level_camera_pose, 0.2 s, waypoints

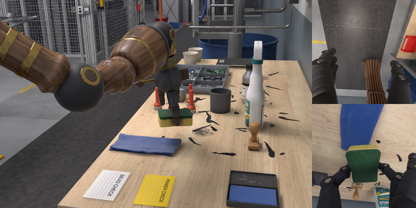R 40 386 988, 14 99 1, -10 0 99, 49, tips 0 -34 146, 23 100 131, 0 33 147, -23 100 131. L -729 289 1339, 0 100 0, 97 0 -25, 126, tips 0 76 145, 23 -74 147, 0 -74 147, -23 -74 147. Camera 1378, -1 33 94, 100 4 0
R510596497514599501490500599049t500500500i500500500m500500500r500500500 L318572585500600500597500475126t500500500i500500500m500500500r500500500

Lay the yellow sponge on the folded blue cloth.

R501596496514599499505500600034t500503500m500495499
